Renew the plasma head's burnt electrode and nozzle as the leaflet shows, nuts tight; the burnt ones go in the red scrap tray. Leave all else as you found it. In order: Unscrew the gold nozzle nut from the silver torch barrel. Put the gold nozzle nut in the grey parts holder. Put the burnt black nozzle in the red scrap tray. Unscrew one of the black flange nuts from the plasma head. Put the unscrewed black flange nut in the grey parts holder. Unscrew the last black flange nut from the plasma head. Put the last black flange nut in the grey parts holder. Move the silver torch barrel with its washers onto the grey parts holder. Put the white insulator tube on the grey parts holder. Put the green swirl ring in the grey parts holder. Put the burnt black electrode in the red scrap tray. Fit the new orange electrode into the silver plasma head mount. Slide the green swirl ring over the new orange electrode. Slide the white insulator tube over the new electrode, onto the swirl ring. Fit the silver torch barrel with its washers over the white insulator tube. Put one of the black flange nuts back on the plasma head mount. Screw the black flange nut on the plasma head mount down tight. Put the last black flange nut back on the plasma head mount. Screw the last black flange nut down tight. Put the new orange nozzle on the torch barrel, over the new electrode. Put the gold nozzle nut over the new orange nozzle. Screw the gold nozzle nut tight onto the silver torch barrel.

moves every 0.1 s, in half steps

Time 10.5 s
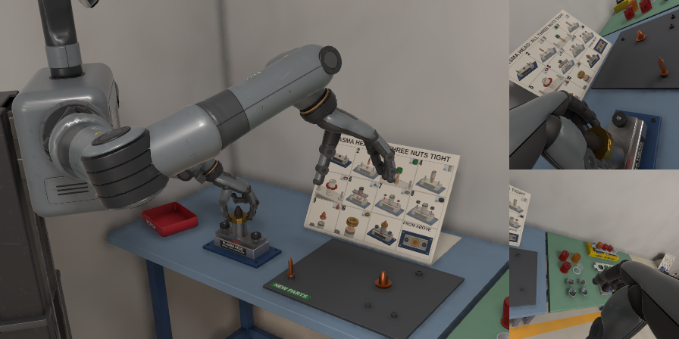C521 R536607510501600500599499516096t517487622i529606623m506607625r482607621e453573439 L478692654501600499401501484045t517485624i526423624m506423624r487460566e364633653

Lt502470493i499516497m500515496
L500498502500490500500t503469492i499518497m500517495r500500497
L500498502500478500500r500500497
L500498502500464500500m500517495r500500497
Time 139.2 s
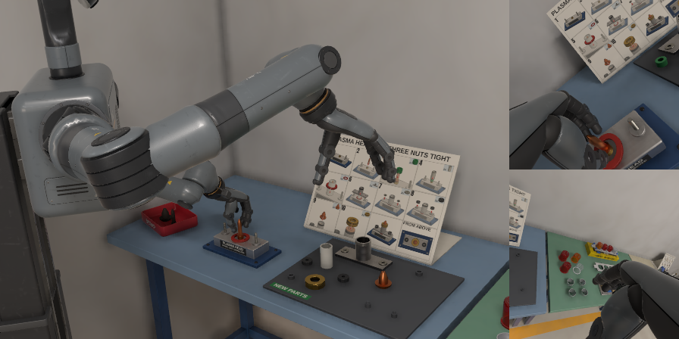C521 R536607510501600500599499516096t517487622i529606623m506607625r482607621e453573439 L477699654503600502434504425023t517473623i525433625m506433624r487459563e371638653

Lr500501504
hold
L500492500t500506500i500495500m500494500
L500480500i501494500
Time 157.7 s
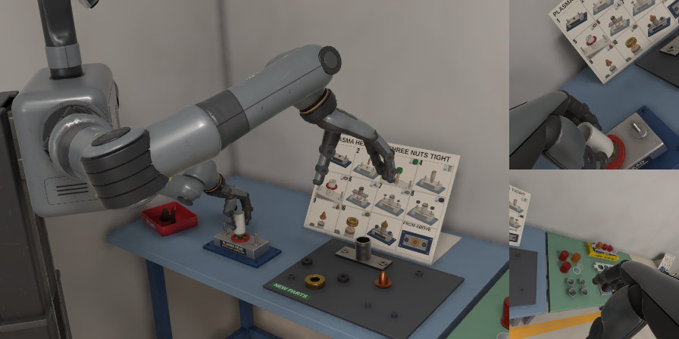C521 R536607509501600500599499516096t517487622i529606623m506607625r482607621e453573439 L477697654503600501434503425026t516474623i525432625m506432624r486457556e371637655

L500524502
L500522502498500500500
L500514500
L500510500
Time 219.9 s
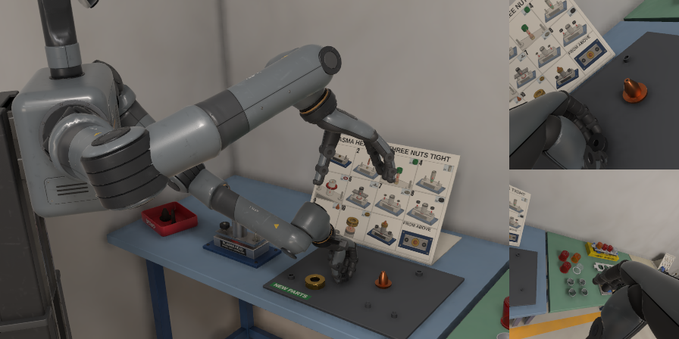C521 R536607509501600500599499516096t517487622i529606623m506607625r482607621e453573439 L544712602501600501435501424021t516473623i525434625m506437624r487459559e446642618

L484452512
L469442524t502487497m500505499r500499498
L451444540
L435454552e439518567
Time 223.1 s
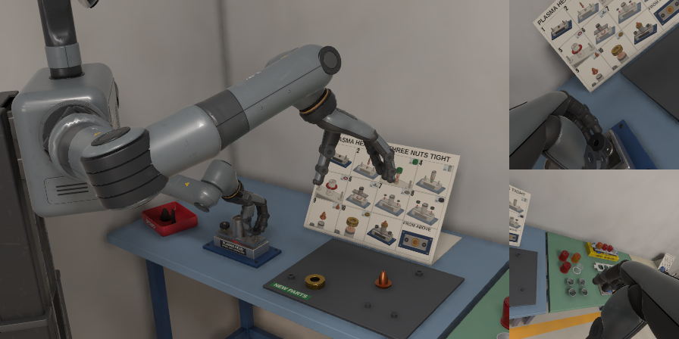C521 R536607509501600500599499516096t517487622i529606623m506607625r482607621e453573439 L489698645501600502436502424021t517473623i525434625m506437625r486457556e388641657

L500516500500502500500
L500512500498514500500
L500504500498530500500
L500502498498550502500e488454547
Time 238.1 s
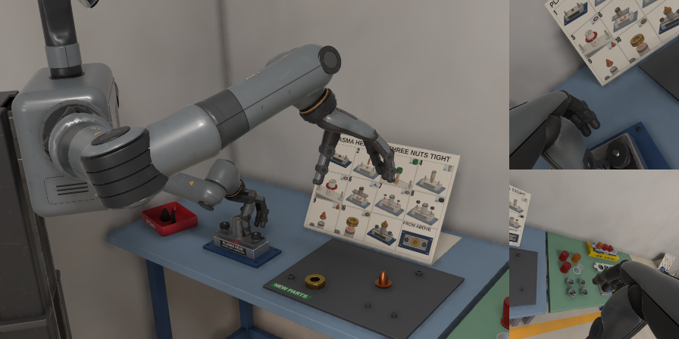C521 R536607510501600500599499516096t517487622i529606623m506607625r482607621e453573439 L488700652500600502447501415042t515482623i526424624m506424625r487459566e388640658

L507510446498490500500t502500501e523524477
L509512459t502502500r500501502
L504514482r500501501
Lt500501500
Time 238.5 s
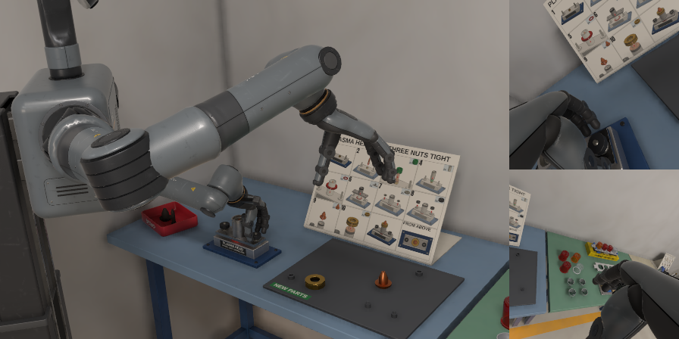C521 R536607509501600501599499516096t517487622i529606623m506607625r482607621e453573439 L489701644499600501451501413042t517482623i526424624m506424625r487460568e392644654

L500500504
Lt500498500i500502500m500503500r500500499
Lt500492500i499508500m500508500
Lt500488500i499511500m500512500
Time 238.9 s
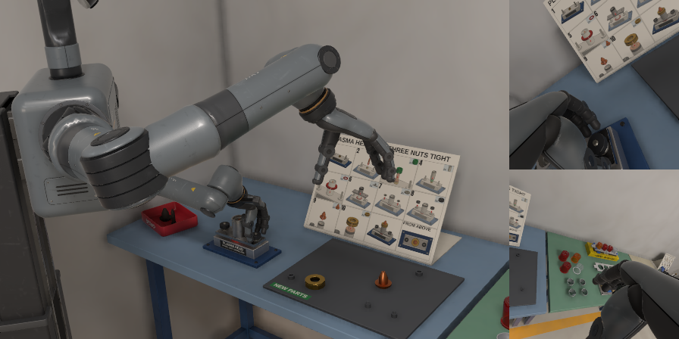C521 R536607509501600500599499516096t517487622i529606623m506607625r482607621e453573439 L489701645500600501451501413037t517480623i526426624m506427625r487460567e392644654

Lt500489500i499511500m500512500
Lt500491500i500504500m500505500
Lt500500499i500499500
Lt501486496i500505499m500507497r500500498
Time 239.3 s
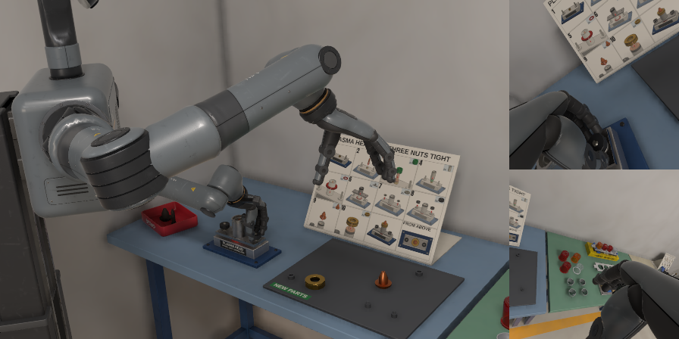C521 R536607509501600500599499516096t517487622i529606623m506607625r482607621e453573439 L489701645500600501451501413024t517474624i525433625m506435625r487460567e392644654

Lt503473490i499513496m500514494r500500497
Lt504463484i499518494m500519491r500500497
Lr500500497
Lt504464484i499518494m500519491r500500497
Lr500500497
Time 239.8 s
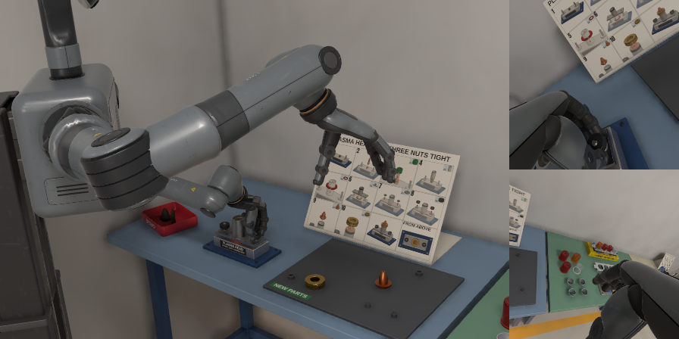C521 R536607509501600500599499516096t517487622i529606623m506607625r482607621e453573439 L489701644500600501451501413020t517472623i525436624m506436625r487460562e392644654

Lr500500497
L498500502500502500500r500500497
L498500502500516500500
L498500502498534498500r500499498
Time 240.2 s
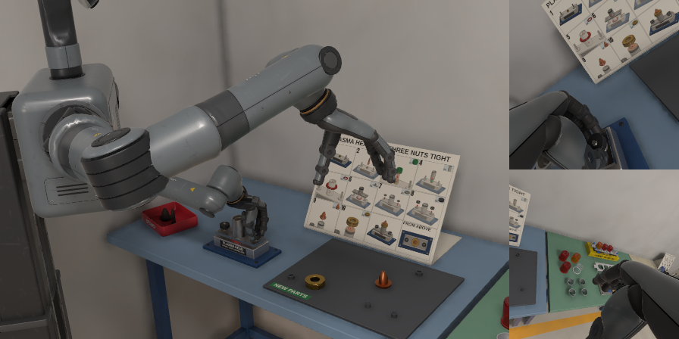C521 R536607509501600500599499516096t517487622i529606623m506607625r482607621e453573439 L489701644500600501446501416020t517472623i525436624m506436625r487460559e391643655

L498500504498558498500
L498500504500580500500e475426569
L500500504500590500500r500499499
L500500504498588500500
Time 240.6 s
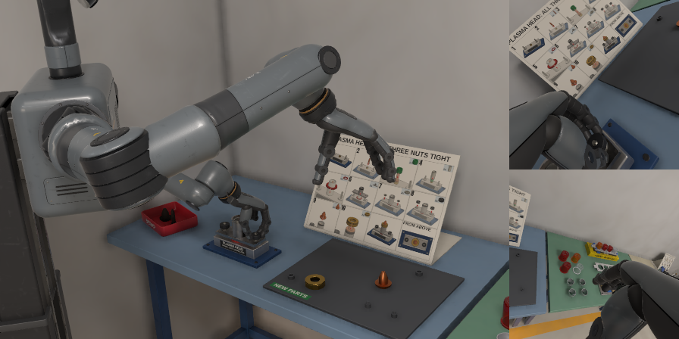C521 R536607509501600501599499516096t517487622i529606623m506607625r482607621e453573439 L489701645501600501410501455020t518472623i525436624m506436625r487459558e386629668

L500500504498568500500
L500500504500548500500
L500500504500526500500
Lt501464484r500499499
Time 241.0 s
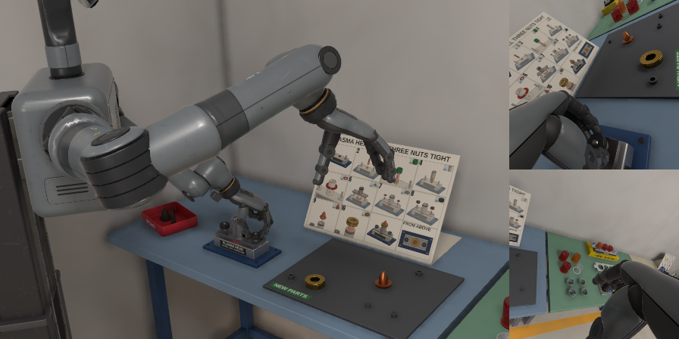C521 R536607509501600500599499516096t517487622i529606623m506607625r482607621e453573439 L489701645501600500400501491019t519472623i525435625m506437625r487458557e387619675

hold
hold
Lt499481494i499510497m500510496
Lt501500500i500501500m500501500r500501501
Lt500501500i500499500m500499500
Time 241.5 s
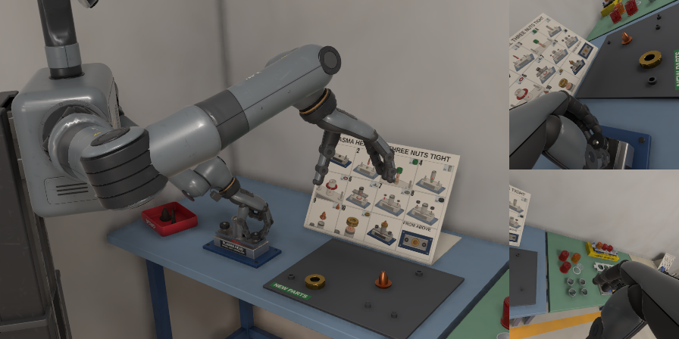C521 R536607509501600500599499516096t517487622i529606623m506607625r482607621e453573439 L489701645501600500400501492022t520474624i525434625m506436625r486458557e388618675

L500500502t500501500i500499500m500498500
Lt499501500i500498500m500498500
Lt499502500i500498500m500497500
Lt498507500i501492500m500492500r500501503
Lt498509500i501490500m500490500r500501505
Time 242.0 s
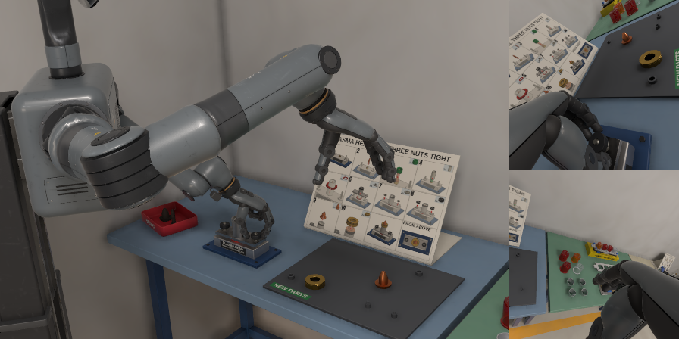C521 R536607509501600500599499516096t517487622i529606623m506607625r482607621e453573439 L489701645501600500400501492034t519479624i526428625m506429625r487459559e388618676

Lt498506500i501493500r500501505
R500500500 Li500498500r500500506
Lt499500500r500501505
hold
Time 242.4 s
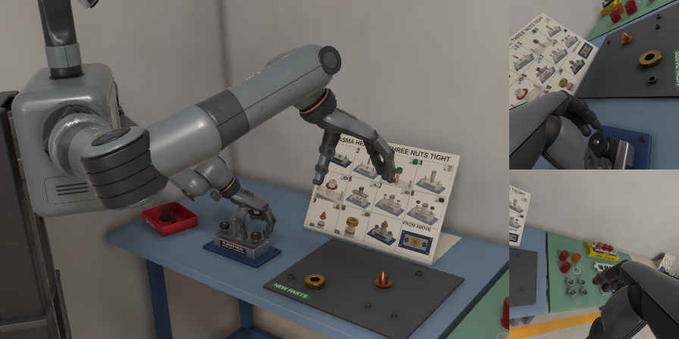C521 R536607509501600500599499516096t517487622i529606623m506607625r482607621e453573439 L489701645501600500400501492043t517483624i526424625m506424625r487460566e388618676

L500500500500480500500
L500500498500446500500e488554466
L500500498500424500500
L500498498500416500500
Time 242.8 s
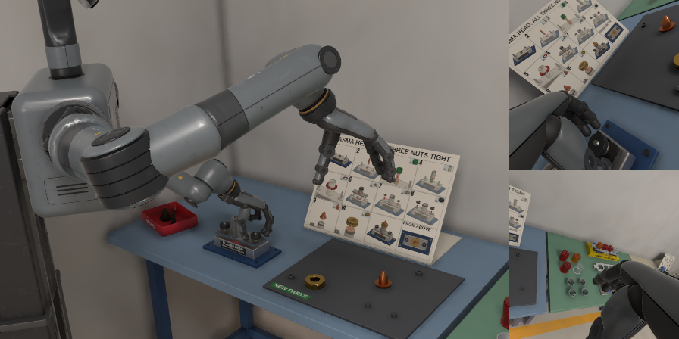C521 R536607510501600500599499516096t517487622i529606623m506607625r482607621e453573439 L489701645501600499412501452043t517483624i526424625m506424625r487460566e386628669

L500500498502414500500e517580430
L500500498502412500500
L500500498502432500500
L500500498502468502500
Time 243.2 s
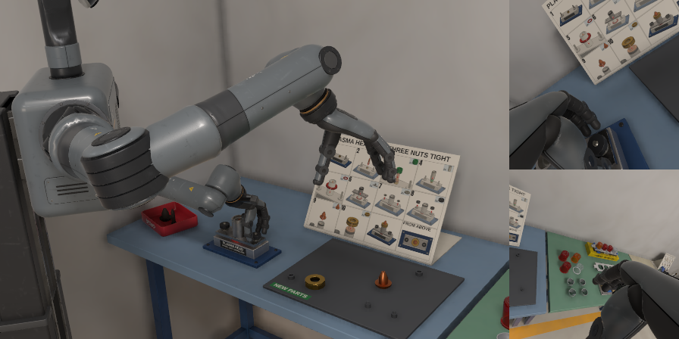C521 R536607509501600500599499516096t517487622i529606623m506607625r482607621e453573439 L489701645501600500450501413043t517483624i526424625m506424625r487460566e390643654

hold
hold
L498500502500500500500t500497500i500504500m500504500
Lt500491500i499509500m500509500
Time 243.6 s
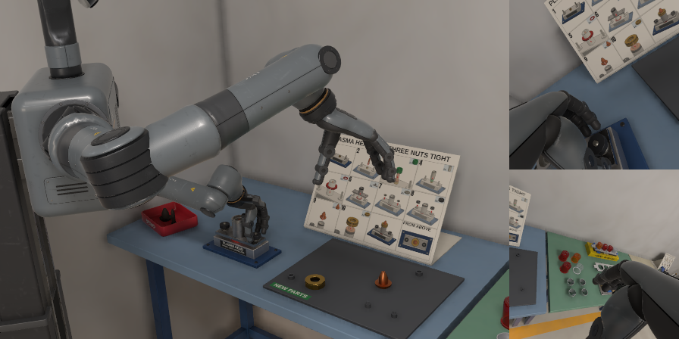C521 R536607510501600500599499516096t517487622i529606623m506607625r482607621e453573439 L489701645501600500451501413039t517481624i526426625m506426625r487460566e391644653

Lt500488500i499513500m500513500
Lt500488500i499507500m500511500
Lt500496500i499507500
Lt501494498i500505498m500503498
Lt502479493i499512496m500510495r500499498
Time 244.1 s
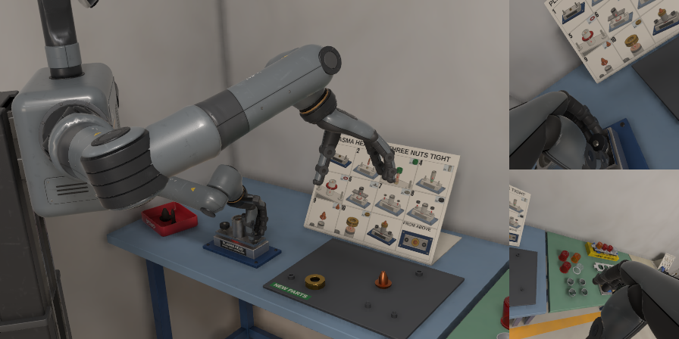C521 R536607509501600500599499516096t517487622i529606623m506607625r482607621e453573439 L489701645501600500451501413023t517474624i525435626m506435626r487460566e391644653

Lt504466486i499518493m500516492r500500497
Lt504463484i498519493m500517492r500500497
Lt504463483i498521492m500519491r500500497
Lt504464484r500500497
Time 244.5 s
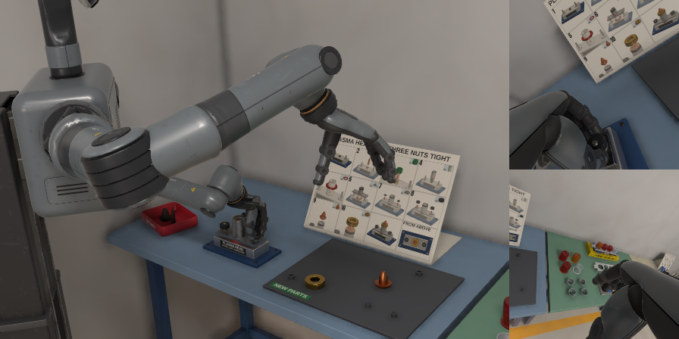C521 R536607509501600500599499516096t517487622i529606623m506607625r482607621e453573439 L489701644501600500451501413019t517472623i525436625m506436625r487460563e391644653

Lr500500497
Lr500500497
L498498502500502500500
L498498502500516500500i498520493m500518492r500499497
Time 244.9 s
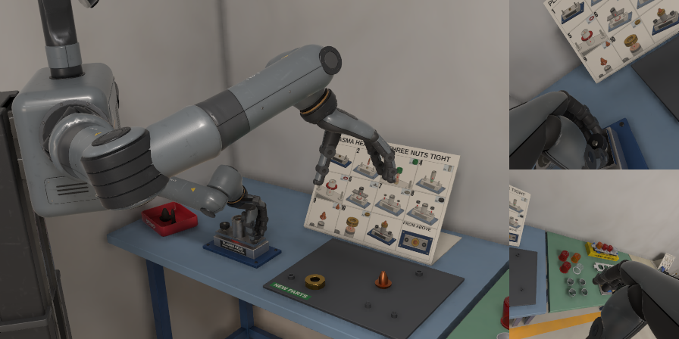C521 R536607509501600500599499516096t517487622i529606623m506607625r482607621e453573439 L489701645501600500450501413019t517472623i525436625m506436625r487460560e391644654

L498500502500534500500t503465485e486472534
L498500502500558500500
L500500502500580500500t501467486i498520493m500517493r500499499
L500500502498592500500t501468487i498519493m500516493e483412574
